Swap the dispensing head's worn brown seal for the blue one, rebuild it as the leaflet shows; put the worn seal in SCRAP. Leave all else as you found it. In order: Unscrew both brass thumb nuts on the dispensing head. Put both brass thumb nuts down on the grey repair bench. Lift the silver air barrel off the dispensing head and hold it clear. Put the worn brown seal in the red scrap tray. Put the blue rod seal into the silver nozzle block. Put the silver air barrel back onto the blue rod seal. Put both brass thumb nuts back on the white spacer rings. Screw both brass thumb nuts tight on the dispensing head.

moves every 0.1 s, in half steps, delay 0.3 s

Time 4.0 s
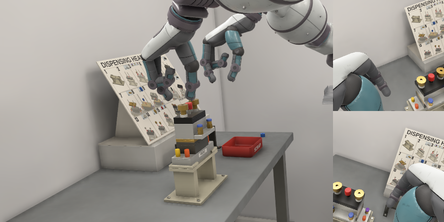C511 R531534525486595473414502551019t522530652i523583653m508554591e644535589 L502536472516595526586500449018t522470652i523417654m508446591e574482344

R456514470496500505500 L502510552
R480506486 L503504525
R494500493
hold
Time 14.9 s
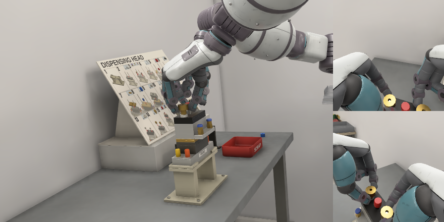C511 R512546514505591460401500490011t522535654i524579655m509555580e635534581 L505548496496592540599500511010t522464653i523420655m509446580e563474368

R505500498502558501500i499504500m500500507 L493500502503558499500m500500508e483558478
R506498496500558500500i500501500m500500508 L493498502503558499500i500499500m500500508e473572486
R504500495501558498500m500500506 L493500502503558499500m500500503
R504502495503558499500m500499504 L493500502503560499500m500500503
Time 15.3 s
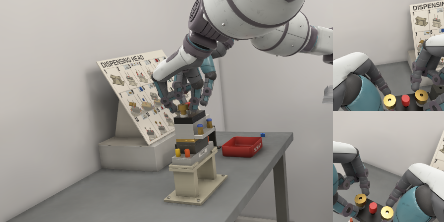C511 R512546514486591462406500535018t522531654i523584655m509555583e639529586 L505548496514592537594499465018t521469653i523415655m509446583e562484359

R502500494503562499500t499505500i500496500m500500503 L494500504503562499500t500497501i500502500m500499503
R504500495503568499500t499506500i500493500e451470443 L495500507503568499500t500494501i500505500
R504502491503570497500i500495500 L496500509503570499500t500491500i501508500
R501500492503558497500t500500499i500495500 L497500507503558499500t500498499i500504499
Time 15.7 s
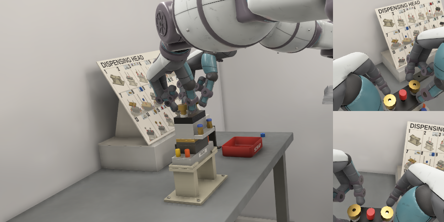C511 R513546514471591470429500571019t522530653i523586655m509554591e636524582 L504548496529592528571499429019t521469653i523414655m509446590e557495359

Rt501504499i500498499m500500499e472484462 L499500504501530498500t501495498i501507498m500500498
R499502502501496498500t502507498i501495498m500500496 L500500500500496500500t501491498i502509498m500501496
R502500505501460498500t501512497i501491497 L503498497500460500500t501491498i502509498
R500498506501440498500i501492498m500500496e546518558 L507496494500438500500i501508498m500500496
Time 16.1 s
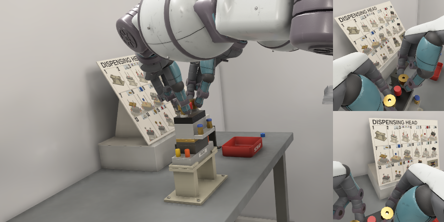C511 R513545513461591487469500595012t520534653i523580655m509554593e626520570 L504548497538591513531500405010t521463653i523420655m509445592e550501370

R500500506500434500500m500500496 L507498494500434500500t501491498i500509498m500500496e535478443
R497500507498434499500t500510498m500500496 L507498494500436500500t501492498m500500496e534470455
R497500507498436499500i501492498m500500496 L506498496502438501500t502492498m500500496e530462471
R497500507498438499500m500500496 L508498497502440501500
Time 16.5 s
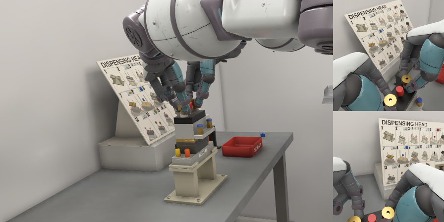C511 R513546513465592480450500587009t522536653i524577654m509554589e630521575 L504548497535591520551500414007t521461653i524421654m509446588e553499364

R496500505496440500500 L507498498500440500500m500500496
R495500507496440500500m500500496 L507500498498440499500
R493500506497438501500e504528506 L509500499497440501500m500499497e507468515
R494500504498434499500e493526495 L508500501497436501500e496478526
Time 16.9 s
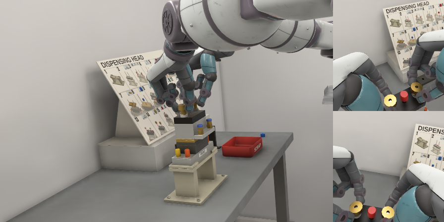C511 R513546513478592468417500556009t522537653i524577654m509555584e637526583 L504548496523591534583500444008t521461653i523421655m509446583e560492357

R492500503498428499500t499509498m500501498 L506500500499430502500e496462545
R492500503496426500500 L507498503499426502500
R493500502496432500500 L507498503497432501500
R496500500497458501500 L503500503497458501500
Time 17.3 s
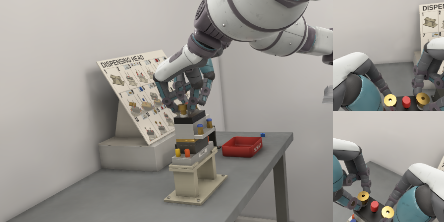C511 R512546514495592461401500514008t522537653i524577654m509555580e638531584 L505548496507591541599499486008t521461652i523421655m509445580e562485360

R497500501
L500498500
R499500502498498499500
L499500502500498500500t503495499i501505498m500499499
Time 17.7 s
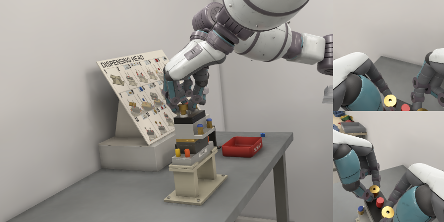C511 R512546514512591461404500471009t522537653i524577654m509556578e631536577 L505548496488591540596500529008t520462653i523422655m509445579e561475372

Lt502497500i500502499m500500501
hold
R500500500500500500500t499506498i501494498 Lt501498500
R499500502t500502500i500498500 L499500502500502500500t500499500i500501500m500500499
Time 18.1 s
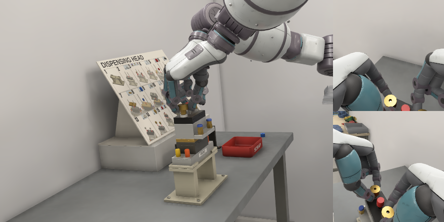C511 R512546514512591461405500469009t522537653i523577654m509556578e631536577 L505548496487591539595500530009t521462653i523422655m509444579e561474373

R499500502500508500500t500499500i500501500 L497500501500508500500t500500499i500501500
R503500503501534498500 L496500500500534500500i500499500
R506500502501560498500i500501500e541476543 L494500500500560500500t501501500e507538436
R507500498502570501500t500499500i500501500 L493500497500570500500i500498500
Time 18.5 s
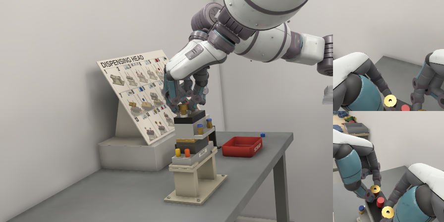C511 R512546514512591461405500470010t522537653i523578654m509556578e631536577 L506548496488591539595500530010t521463653i523421654m509445580e561474372

R508498497501566503500t500497500i499504500e525482524 L494498498500568500500t500504500i499497500
R507500498501562503500t500495500i499505500m500499505 L494502500502564501500t500504500m500500501
R504502500500560500500i499505500m500498509 L491502501503560499500i500498500m500501504
R505500498502560501500m500499510 L491502501503558499500t500502500i500498500m500501506
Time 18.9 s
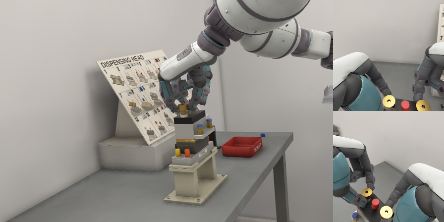C511 R512546514499591459400501505012t522535653i523579655m509556578e637532584 L505548497502592540600500495012t521464653i523419654m509444579e562480363

R504500495502558501500i500501500m499500508 L495498502502558501500m500500507e478556496
R504500495503558499500m499501505e476464474 L495500502502558501500m499500508
R504500495501558498500t500501500m500501504 L493502502501558498500m499500508
R502500494503562499500t500505500i500497500 L494500504501562498500t500496500i500503500
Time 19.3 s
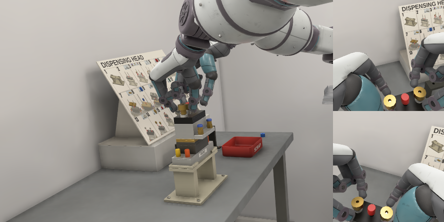C511 R513546514480591464412500548018t521531653i522585655m509554587e639529585 L505548496519592535588500453017t521468653i523416655m509446583e561489358

R503500493503566499500t500508500i501493500m500500501e453472444 L497500507501568498500t501493500i501507500
R503502493503570497500t500505500e445468430 L499502508503572499500
R502500494503552497500t500498500e457476443 L498502506503554499500t500498500i500503500m500500499
R500502496503524497500t501502500i500499500 L499502504t500496499i500506498m500500496
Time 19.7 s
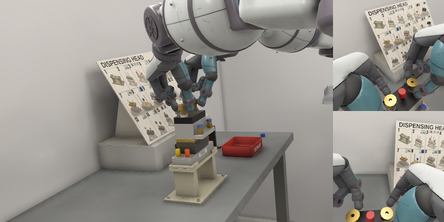C511 R513545514467591475440500580017t521532653i523585655m509555593e633523579 L504548496532592524560500420017t521468653i523416655m508446592e555498361

R499502502501488496500t501507499i500496499m500500498 L502500501499488497500t501493498i501509497
R500500504501454498500t501511498i501492498m500499496 L506498496499454497500m500500496
R500498506500436500500t501511497i501491498e545520557 L505498491500436500500t501491498i501508498m500500496
R499498508500434500500t500512497i501491498m500500496 L507498494502434501500m500500496
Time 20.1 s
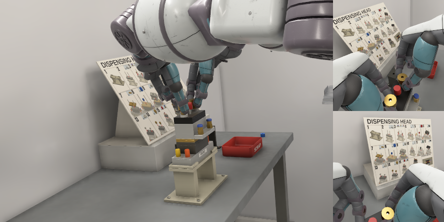C511 R513546513461591488472500596013t521534653i524579655m508554593e626519569 L504548497538592512528501404009t522462653i523420655m508446591e549502370

R497498507498436499500m500500496e544524549 L507498494502436501500i501509498m500500496e533470457
R497500507497438501500m500500496e538528542 L506498496500438500500m500500496e528466470
R497500507497438501500t500511497m500500496e530530533 L508498497500440500500m500500496
R495500507497440501500m500500496e521532523 L507498498499440502500m500500496
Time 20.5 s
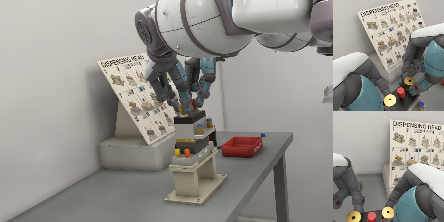C511 R513546513469592476438500578008t522537653i524577655m509554588e633523578 L504548497532591525562500422008t521461652i523421654m508445586e555498361

R496500505496440500500e510532512 L507500498499442502500
R494500504496438499500m500500496 L509500499497440501500m500499498e504470517
R492500503498432499500 L508500501498432499500e495474530
R492500503497428501500 L508500501500428500500
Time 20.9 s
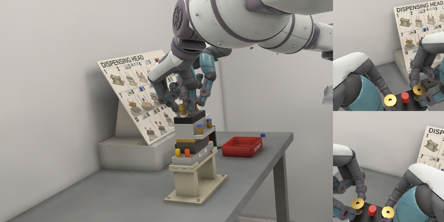C511 R512546513482592465410500544008t522537653i524577655m509554583e638528584 L505548496519591537590499456008t521461652i523421654m508445581e561490357

R492500503497426501500m500502499 L507498503499426502500
R493500502497436501500t500506499i501495499m500501500 L507498505497436501500t501495499i501505499
R495500502498464499500t500501500i500499500m500500501 L503500503497464501500t500499500i500501500
R499500502498500499500t500499500i500501500m500499501 L500500500497500501500t501500500i500499500
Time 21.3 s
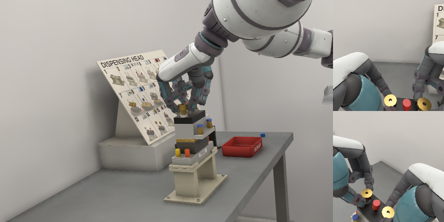C511 R512546513501592460400501498008t522537653i523577655m509554579e636533583 L505548496500591542600499502008t521461653i523421654m508444579e561483362

R504500501500538500500 L496500499497538501500t501501500e505522459
R506500502500564500500t499499500i500501500 L494500500500564500500t501501500i500499500
R509498499499570502500i500501500 L492500499500572500500i500499500
R507500498499566502500t500496500i499504500 L492500499500566500500t500504500i499496500
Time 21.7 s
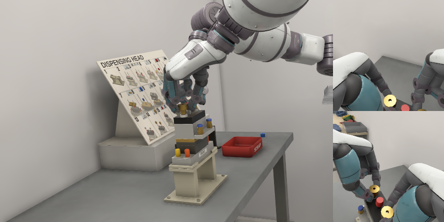C511 R512546514512591461404500473010t522536654i523578655m509555580e631536577 L506548496489591540596500527010t520462653i523420655m508444579e561476371

R505500498502562501500t500496500i499507500m500499505 L492500499502562501500
R505500498502560501500 L493500502503560499500t500504500i500498500m500500502
R505500498502558501500i500503500m500500508 L493500502503560499500i500499500m500501507
R503500497501558498500m500501508 L492498503502560501500t501502500m500500507e479554499
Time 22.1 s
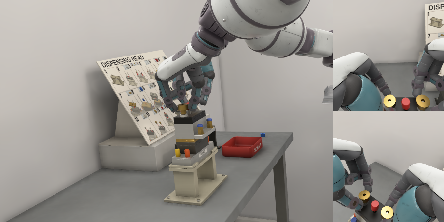C511 R512546514492591460402500519013t522534653i523580655m509554580e639532585 L505548496508592539598500481013t521464653i523418655m508444579e561485360

R503500497501560498500i500499500 L492500503502560501500m500499506
R502502494503560499500t500503500i500497500m500501504 L492502503503560499500t501499500i500501500m500501508
R505500493503564499500t500506500i500494500e460466453 L496500505503564499500t500495500i500505500m500501507
R505498491503568499500i501494500 L498500506501568498500t500491500i501508500
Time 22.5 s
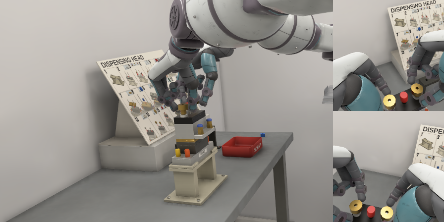C511 R513545514476591466419500558018t521531653i523586655m509554589e638527584 L505547497523592532581500441017t521468653i523415655m508445585e559494357

R503500493503568497500t500500499i501494500 L497500507501568498500t500497500i501505500
R500502496503546497500t501503499i500498499 L498502506501546498500t500497500i500500499
R499502497503514497500t501507498i500496498m500500497 L500502504501514498500t500499500i501505499
R501500503501476498500t501512498i501491498m500499496e516500521 L503498497501476498500t501494498i501508498m500500497
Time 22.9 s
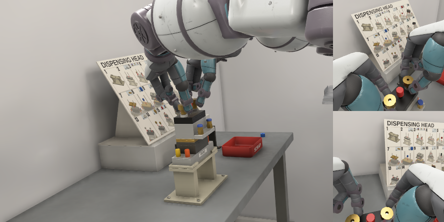C511 R513545513463591480454500589013t521534654i523581655m509555592e630521575 L504547497535592518546500411011t521464653i523419655m509446593e552500365

R500498504501448498500i501492498 L506496496500446500500t501492498i502511498m500501496
R499498508501434498500i501491498m500500496 L507498494500434500500t501491498m500500496
R497500507498432499500m500500496e546526554 L507498494500434500500t502492498m500500496e534476449
R497500507496436500500m500500496e542526548 L506498496500436500500i501510497m500500496
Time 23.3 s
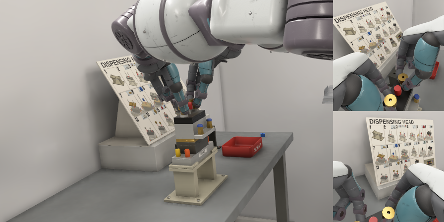C511 R513546513462591486465500594009t521537653i524578654m509555590e627520571 L504548497538591514535500406009t521463653i524421655m509445592e550502368

R498500506497438501500m500500496e531528535 L508498497502440501500m500500496
R496500505497438501500m500500496 L509498499502440501500t504492498m500500496
R496500505497438501500 L509498499500440500500
R496502505498438499500m500500497 L509498499497440501500m500500496e513458511
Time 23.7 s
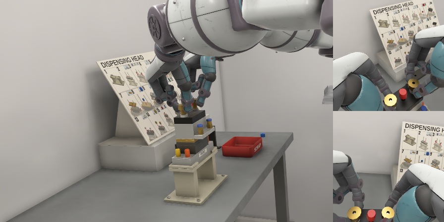C511 R513546513473592471427500568008t522537653i524577654m509554585e635524581 L504548496528591529573499432007t520461653i524422655m509446587e557497358

R494502504498434499500 L508498501497436501500e504464523
R492502503496430499500m500501498 L508498501499430502500e500456540
R492500503496426500500 L509498504499426502500m500499498
R493500502496426500500t499509498i501492498m500501499 L509498505499426502500i501508498
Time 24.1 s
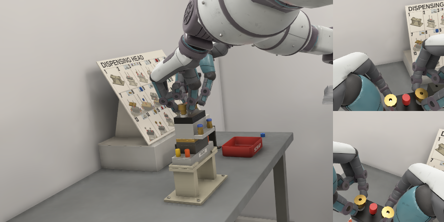C511 R512545514488592463405500531008t522537653i524577654m509554581e638530585 L505548496513591539595499469008t520462652i524422655m509446582e561488357

R496500500497448501500t500504499i501497499 L507498505499446502500t501496499i500504499m500499500
R497500501t500499500i500500499m500499501 Lt501500500i500499500m500501501
R502500501500516500500i500501500m500499501 L497498501498516499500t501501500
R504502501500550500500t500499500e536482539 L494498500498552499500t501501500e507530447
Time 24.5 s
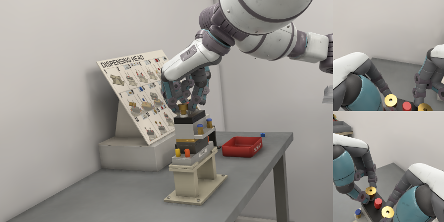C511 R512545514509592461402500480009t522537653i523577655m509555579e633536579 L505548496492591541598499520008t521462653i524422654m509445579e561478368

R508500501500568500500t500499500i500501500 L492500499500570500500t501501500i500500499
R509498499500568500500t500498500i500502500e531482531 L494498500502570501500t500502500i500499500
R505500498500564500500t500495500i499505500m500500502e516488515 L494500500502564501500t500504500i500496500
R503502497500560500500t499496500i499506500m500499507 L493500502502560501500t500503500
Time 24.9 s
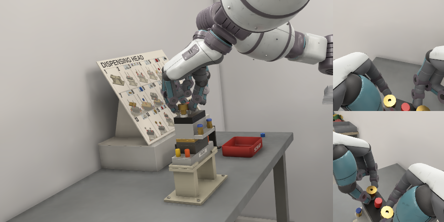C511 R512546514506591460401501487011t522535653i523579654m509555580e634535581 L505548496495592540599500513011t521464653i523420655m509446580e561478367

R505498498502560501500i499504500m500499509 L493498502502560501500m500500502
R505500498502558501500m500500508 L493498502502558501500t500502500i499499500m500500507e482552491
R504500495502558501500m500500503 L493498502503558499500i499499500m500500508
R502500494503558499500m499500503e473468470 L493502502501558498500t501502500m500500508
